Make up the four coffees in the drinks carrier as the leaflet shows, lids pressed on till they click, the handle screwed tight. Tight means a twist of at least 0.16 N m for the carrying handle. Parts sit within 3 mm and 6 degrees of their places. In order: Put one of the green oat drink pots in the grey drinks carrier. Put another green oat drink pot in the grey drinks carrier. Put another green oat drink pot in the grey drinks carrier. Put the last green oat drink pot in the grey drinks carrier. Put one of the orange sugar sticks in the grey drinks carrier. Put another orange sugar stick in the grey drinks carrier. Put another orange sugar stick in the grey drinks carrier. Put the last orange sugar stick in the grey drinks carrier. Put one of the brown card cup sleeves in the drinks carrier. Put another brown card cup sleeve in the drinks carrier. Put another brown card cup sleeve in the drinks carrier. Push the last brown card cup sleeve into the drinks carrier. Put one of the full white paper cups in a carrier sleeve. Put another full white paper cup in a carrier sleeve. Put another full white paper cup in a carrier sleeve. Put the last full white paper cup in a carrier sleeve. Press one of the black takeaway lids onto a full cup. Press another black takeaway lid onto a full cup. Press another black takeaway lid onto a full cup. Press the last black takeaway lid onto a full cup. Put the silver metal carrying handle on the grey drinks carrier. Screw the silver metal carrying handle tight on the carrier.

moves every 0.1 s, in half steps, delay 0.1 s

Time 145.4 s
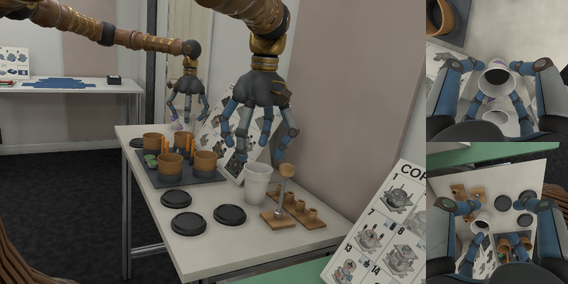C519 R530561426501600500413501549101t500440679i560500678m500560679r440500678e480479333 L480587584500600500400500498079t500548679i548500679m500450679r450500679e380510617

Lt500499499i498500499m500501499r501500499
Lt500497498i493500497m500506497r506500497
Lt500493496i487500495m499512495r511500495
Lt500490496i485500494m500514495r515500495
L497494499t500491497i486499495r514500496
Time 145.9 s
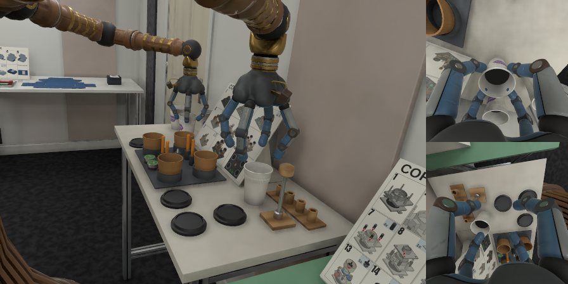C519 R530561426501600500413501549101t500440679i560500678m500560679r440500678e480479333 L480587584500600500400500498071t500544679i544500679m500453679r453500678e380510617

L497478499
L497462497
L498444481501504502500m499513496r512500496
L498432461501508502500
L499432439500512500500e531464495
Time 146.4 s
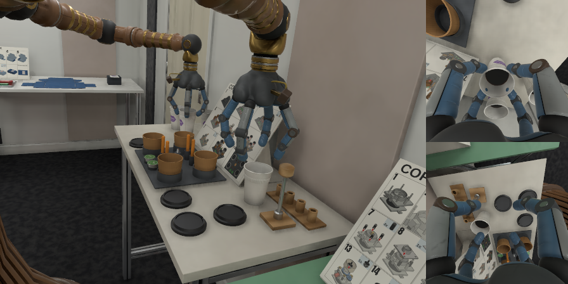C519 R529561426501600500413501549101t500440679i560500678m500560679r440500678e480479333 L480580583500600500400500499069t500543678i543500678m500454678r455500678e381507617

L500442423500512500500e537470490
L499450415500514500500e544478485
L498456413500514500500e548482480
L499460410498512501500e550480479
L499462410498512501500
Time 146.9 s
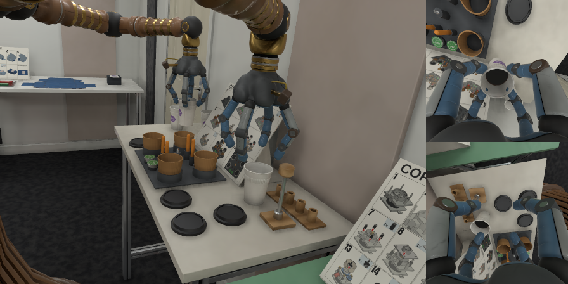C519 R530561426501600500413500549101t500440679i560500678m500560679r440500678e480479333 L480565562500600501401500511068t500542678i542500678m500455678r455500678e390499615

L498472409498514501500
L499486410498514501500
L498516437500510500500
L497536469500506500500e517520488
L496528491i489500496m500512496r512499496e505512496
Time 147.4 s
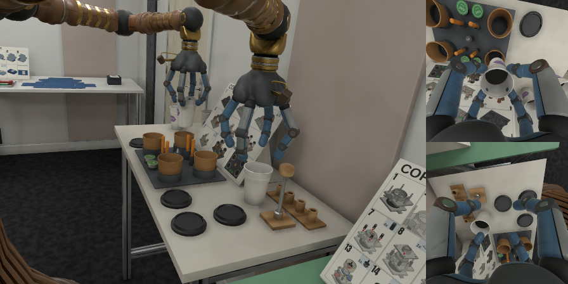C519 R530561425501600500413501549101t500440679i560500678m500560679r440500678e480479333 L481561539500600501403500522068t500542678i542500678m500455678r455500678e403497608

Le503508497
hold
hold
hold
L496508500497502499500
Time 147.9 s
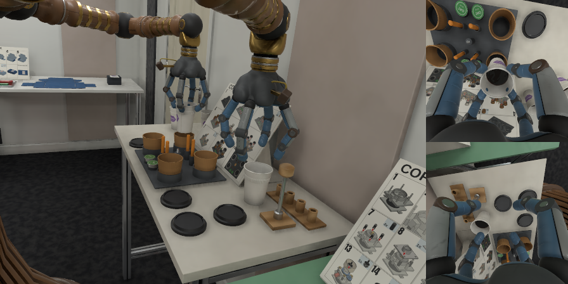C519 R530561426501600500413501549101t500440679i560500678m500560679r440500678e480479333 L480565537500600501403499523067t500542678i542500678m500455678r455500678e403499607

L494520501
L494534501
L496544500e502524495
L498550501e500526496
L498550501e498526496
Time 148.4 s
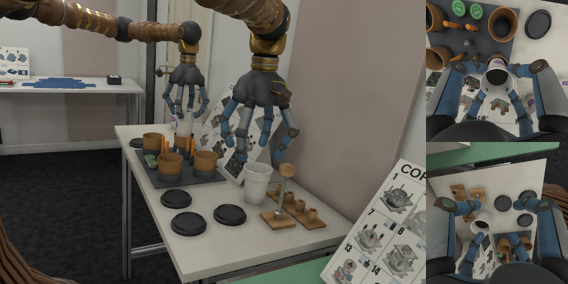C519 R530561426501600500413501549101t500440679i560500678m500560679r440500678e480479333 L480572537500600500403500524067t500542678i542500678m500455678r455500678e402504607

L496544500e498524496
L496534502e500520496
L496524502
L496514502
Li489500497m500512497r512498497
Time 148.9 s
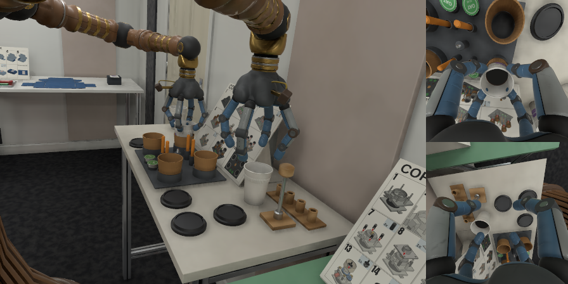C519 R530561426501600500413501549101t500440679i560500678m500560679r440500678e480479333 L480584537500600500403500524067t500542678i542500678m500455678r455500678e402510606

hold
hold
hold
hold
hold
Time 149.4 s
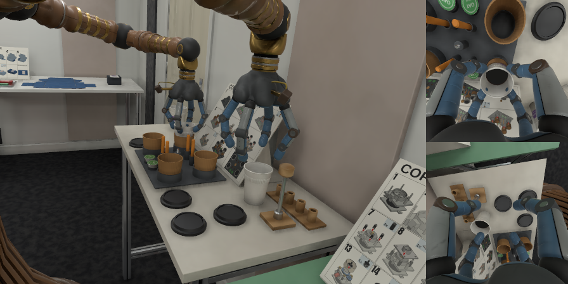C519 R530561425501600500413500549101t500440679i560500678m500560679r440500678e480479333 L480585537500600500403500524067t500542678i542500678m501455678r456500678e402510606

hold
L496500500t500496499i494500498m500506498r506499498
Lt500499500i499500500m500501500r501500500
L496500500t500501500i501500500m500499500r499500500
L498500501t500502500i502500500m500499500r498500500
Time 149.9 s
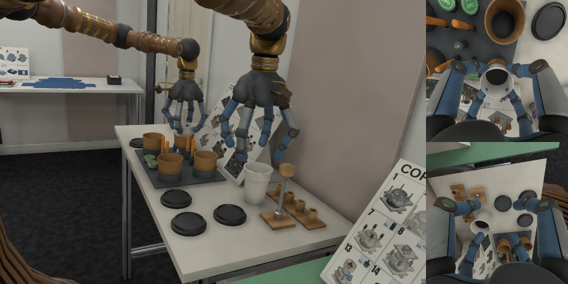C519 R530561426501600500413500549101t500440679i560500678m500560679r440500678e480479333 L480585537500600500403500524069t500543678i543500679m501454678r455499678e401510607

L498502501t500502500i502500500m500498500r498500500
Lt500503500i502500500m500498500r498500500
Lt500509500i509500500m500491500r492500500
Lt500513500i513500500m500488500r486500500
Lm499491500r490500500
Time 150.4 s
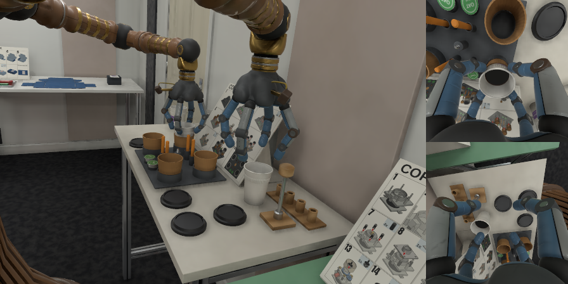C519 R530561425501600500413500549101t500440679i560500678m500560679r440500678e480479333 L480585537500600500403500524079t500548679i547500679m501449679r450500679e402511606

Lm499497500r496500500
L496494502t500502500i503500500m500499500
L496468502t500503500i503500500m500498500r499500500
L495440509
L492432536e484460518
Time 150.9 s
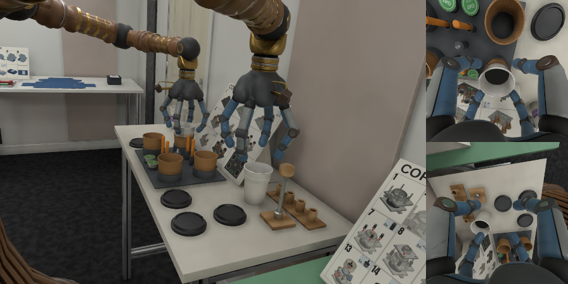C519 R530561426501600500413500549101t500440679i560500678m500560679r440500678e480479333 L480583537500600500403500524099t500559679i559500679m500441679r441500679e402509607

L486440566e466462527
L482458590e447474533
L480476601e442488531
L480488606e437490531
L480494606e443494524
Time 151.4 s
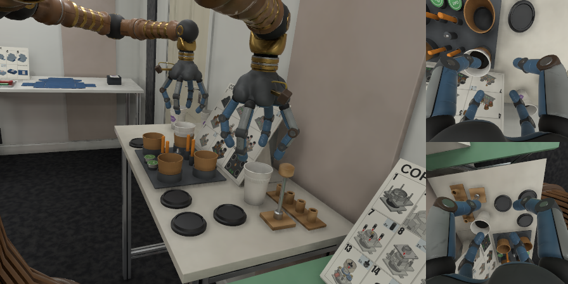C519 R530561426501600500413500549101t500440679i560500678m500560679r440500678e480479333 L476569556500600500403500524102t500561679i560500679m500439679r440500679e389501615

L480496606e444496521
L479496604502498499500e447492520
L479496604e450496516
L480494606e459492512
L480498606e465492510
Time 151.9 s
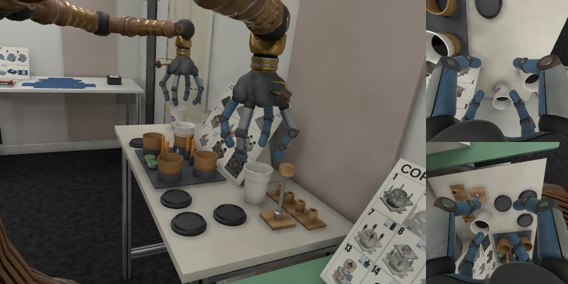C519 R530561426501600500413500549101t500440679i560500678m500560679r440500678e480479333 L471568585500600499403501524102t500561679i560500679m500439679r440500679e372500621

L479502604e468496508
L480512601e474502505
L482524592
L487540563
L494548529
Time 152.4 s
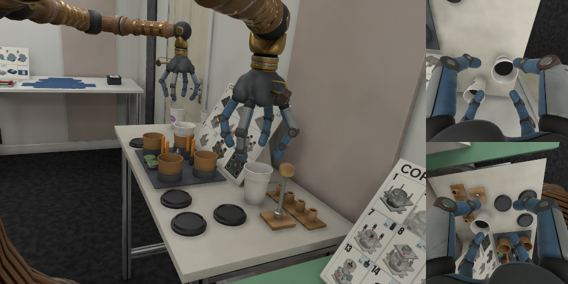C519 R530561426501600500413501549101t500440679i560500678m500560679r440500678e480479333 L466571614500600499403500524102t500561679i560500679m500439679r440500679e362499623

L497532508
hold
L499498498
hold
hold
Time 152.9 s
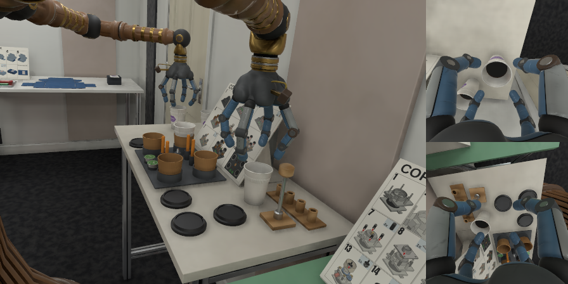C519 R530561426501600500413501549101t500440679i560500678m500560679r440500678e480479333 L466578618500600500403500523102t500561679i560500679m500439679r440500679e361503623

hold
hold
L499498498
hold
hold
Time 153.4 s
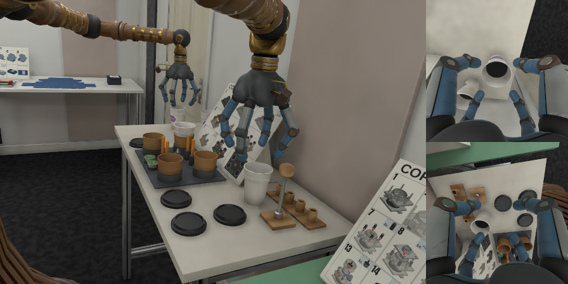C519 R530561426501600500413501549101t500440679i560500678m500560679r440500678e480479333 L466578618500600500403500523102t500561679i560500679m500439679r440500679e361503623

hold
L498510496
L498522496
L497530497e512510497
L497532499
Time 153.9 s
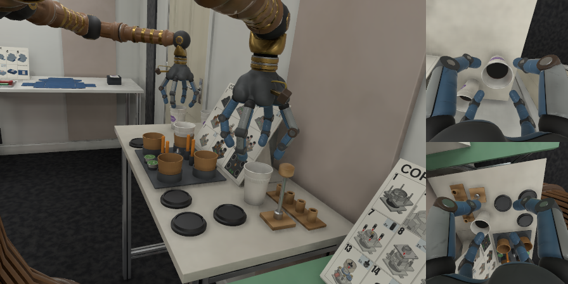C519 R529561426501600500413501549101t500440679i560500678m500560679r440500678e480479333 L466580617500600500403500523102t500561679i560500679m500439679r440500679e361505623

L497528499
L498522496
L499510498
hold
L497498499
